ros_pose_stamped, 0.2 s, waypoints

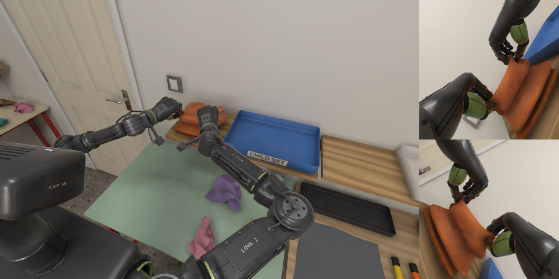R 632 -57 431, 75 9 -65, 52 52 68, 3, tips 16 44 122, 22 62 126, 4 61 126, -12 53 122, -27 56 109. L 628 73 430, 77 0 -64, -57 47 -68, 3, tips 17 -33 124, 20 -52 126, 4 -50 127, -13 -47 122, -28 -49 110. Base. Camera 10 -320 923, 69 28 -67, 38 -92 0
right_pose: {position: {x: 0.6320, y: -0.0572, z: 0.4305}, orientation: {x: 0.427, y: 0.802, z: 0.240, w: 0.342}}
right_gripper: {position: 0.0029}
right_thumb: {thumb_x: 0.0156, thumb_y: 0.0437, thumb_z: 0.1217}
right_index: {index_x: 0.0220, index_y: 0.0620, index_z: 0.1260}
right_middle: {middle_x: 0.0036, middle_y: 0.0611, middle_z: 0.1262}
right_ring: {ring_x: -0.0121, ring_y: 0.0534, ring_z: 0.1217}
right_little: {little_x: -0.0275, little_y: 0.0556, little_z: 0.1093}
left_pose: {position: {x: 0.6285, y: 0.0726, z: 0.4302}, orientation: {x: -0.466, y: 0.778, z: -0.219, w: 0.361}}
left_gripper: {position: 0.0025}
left_thumb: {thumb_x: 0.0168, thumb_y: -0.0334, thumb_z: 0.1244}
left_index: {index_x: 0.0204, index_y: -0.0521, index_z: 0.1261}
left_middle: {middle_x: 0.0035, middle_y: -0.0498, middle_z: 0.1268}
left_ring: {ring_x: -0.0128, ring_y: -0.0473, ring_z: 0.1218}
left_little: {little_x: -0.0279, little_y: -0.0488, little_z: 0.1095}
base: {forward: 0.0000, left: 0.0000, turn_left: 0.000}

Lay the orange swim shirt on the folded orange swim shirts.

right_pose: {position: {x: 0.6192, y: -0.0589, z: 0.4194}, orientation: {x: 0.427, y: 0.802, z: 0.240, w: 0.341}}
right_gripper: {position: 0.0004}
right_thumb: {thumb_x: 0.0186, thumb_y: 0.0628, thumb_z: 0.1128}
right_index: {index_x: 0.0206, index_y: 0.0451, index_z: 0.1193}
right_middle: {middle_x: 0.0042, middle_y: 0.0512, middle_z: 0.1219}
right_ring: {ring_x: -0.0121, ring_y: 0.0533, ring_z: 0.1217}
right_little: {little_x: -0.0274, little_y: 0.0556, little_z: 0.1093}
left_pose: {position: {x: 0.6156, y: 0.0709, z: 0.4180}, orientation: {x: -0.466, y: 0.778, z: -0.218, w: 0.361}}
left_gripper: {position: 0.0004}
left_thumb: {thumb_x: 0.0182, thumb_y: -0.0632, thumb_z: 0.1118}
left_index: {index_x: 0.0193, index_y: -0.0316, index_z: 0.1170}
left_middle: {middle_x: 0.0049, middle_y: -0.0398, middle_z: 0.1211}
left_ring: {ring_x: -0.0128, ring_y: -0.0480, ring_z: 0.1218}
base: {forward: 0.0000, left: 0.0002, turn_left: 0.000}
